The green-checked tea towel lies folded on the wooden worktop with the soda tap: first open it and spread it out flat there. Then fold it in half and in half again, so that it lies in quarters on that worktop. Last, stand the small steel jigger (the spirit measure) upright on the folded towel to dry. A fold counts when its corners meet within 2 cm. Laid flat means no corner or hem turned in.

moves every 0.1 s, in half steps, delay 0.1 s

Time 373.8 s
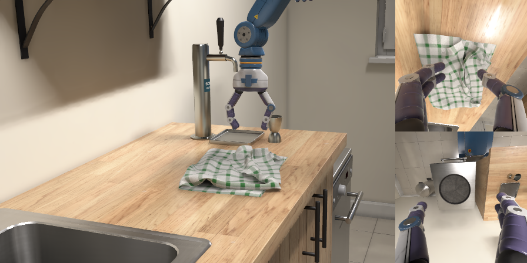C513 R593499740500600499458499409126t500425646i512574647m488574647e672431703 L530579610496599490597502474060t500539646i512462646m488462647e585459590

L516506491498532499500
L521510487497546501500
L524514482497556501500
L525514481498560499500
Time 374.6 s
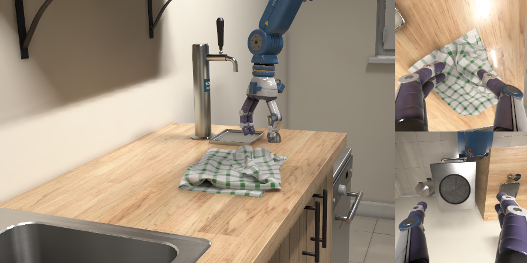C513 R593499740500600499458499409126t500425646i512574647m488574647e672431703 L537585606491599492557499418060t500539646i512462646m488462647e585459585

L522510486497540501500
L516504487497524501500
hold
hold
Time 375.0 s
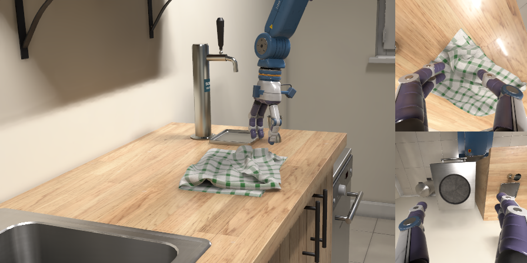C513 R593499740500600499458499409126t500425646i512574647m488574647e672431703 L539587605489599493534497406060t500539646i512462646m488462647e585459582

hold
hold
L496502502499482502500
L484504516499466502500
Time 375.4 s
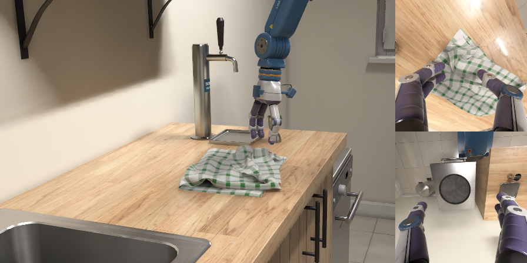C513 R593499740500600499458499409126t500425646i512574647m488574647e672431703 L539587606489599493536497407060t500539646i512462646m488462647e585459582

L473506530496452502500
L467506538496444502500
L464506543497438505500
L465506541497436505500
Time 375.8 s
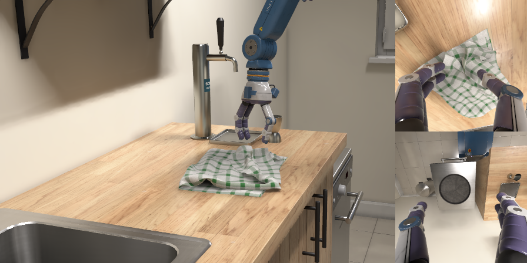C513 R593499740500600499458499409126t500425646i512574647m488574647e672431703 L532588613492599487566496425060t500539646i512462646m488462647e583462595

L466506540496438507500
L465506537497440508500
L472504531497450508500
L479502524496460507500
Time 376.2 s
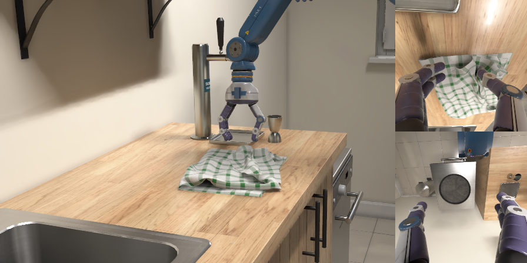C513 R593499740500600499458499409126t500425646i512574647m488574647e672431703 L524590622495598481592497462060t500539646i512462646m488462647e582470609

L488500514498476503500
hold
hold
hold
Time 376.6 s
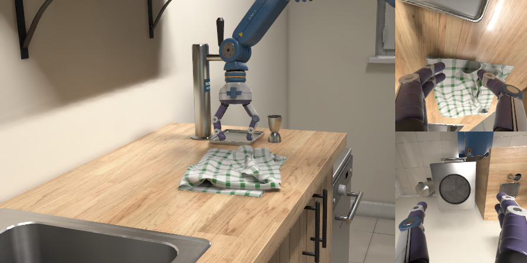C513 R593499740500600499458499409126t500425646i512574647m488574647e672431703 L521591625497598479597498475060t500539646i512462646m488462647e581474613

L502498487501516498500t500494500i500506500m500506500
L499500480505534496500t500488500i500512500m500512500
L497502472508548491500t500488500i500512500m500512500
L495502468509554490500t500488500i500512500m500512500
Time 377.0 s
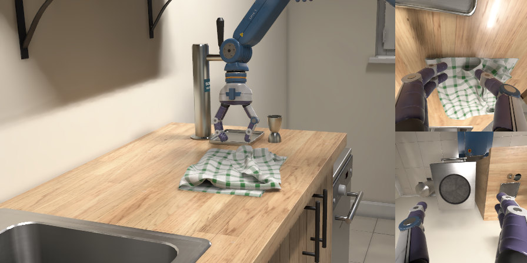C513 R593499740500600499458499409126t500425646i512574647m488574647e672431703 L521591623496598482592497460046t500532646i512469647m488469647e580474610

L496502463509560490500t500495499i500503500m500503500
L496502463511562491500t500488497i500508498m500509498
L496502466510560492500t500496499i500502499m500503499
L496502466511560495500t500491497i500507498m500508498
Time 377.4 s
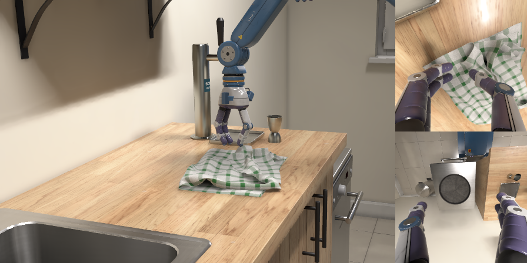C513 R593499740500600499458499409126t500425646i512574647m488574647e672431703 L519592616498600492566495425025t500520644i512478646m488478646e578473601

L495506468509556497500t500500501i500500501m500501500
L498510470508548496500t500495499i500504500m500504499
L500518478504530498500t500505502i500498501m500497501
L502522487503516499500
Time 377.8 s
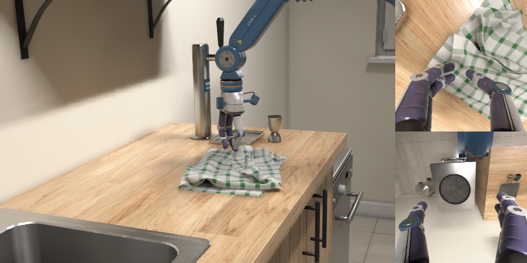C513 R593499740500600499458499409126t500425646i512574647m488574647e672431703 L518594611499600499533500406018t500516644i512481646m488482645e576475593

L503522492i500498501
L505520496
L505510496
hold
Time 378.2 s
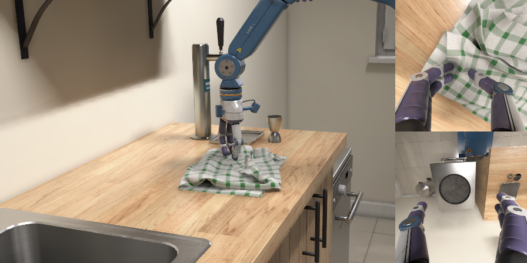C513 R593499740500600499458499409126t500425646i512574647m488574647e672431703 L518599611500600500529500404025t500521645i512479646m488479646e575479592

hold
Lt500501500
Lt500496500i500505500m500504500
hold
Lt500496500i500505500
